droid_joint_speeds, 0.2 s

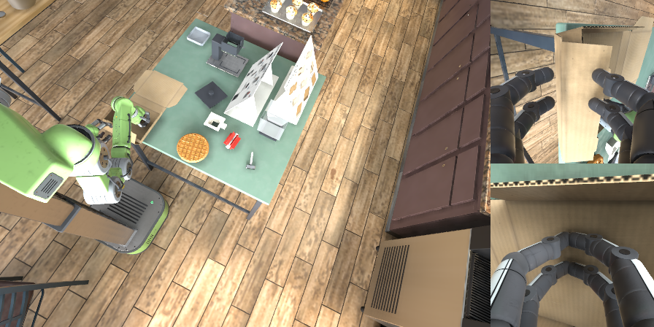R joints -31 -22 57 66 140 103 -2, 470 -2 774, 30 2 -95, -96 0 -30, 0, tips 18 -7 146, 18 2 144, -18 0 143, -18 -8 146. L joints -62 -45 9 137 112 97 34, 306 99 831, 69 2 -72, 72 1 69, 39, tips 19 28 146, 18 -27 146, -18 -28 147, -18 27 146. Torso joints 679. Base. Camera -22 -723 2064, 38 7 -92, 43 -89 11

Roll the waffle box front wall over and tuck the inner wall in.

[0.00, 0.00, 0.00, 0.00, 0.00, 0.00, 0.00, 1.00, 0.000, 0.000, 0.000, 0.000, 0.000, 0.000, 0.000, 0.000, 0.000, 0.000, 0.000, 0.000, 0.18, 0.03, -0.01, -0.03, 0.13, -0.17, -0.08, 0.69, 0.000, 0.000, 0.000, 0.000, 0.000, 0.000, 0.000, 0.000, 0.000, 0.000, 0.000, 0.000, 0.000, 0.000, 0.000, 0.00]
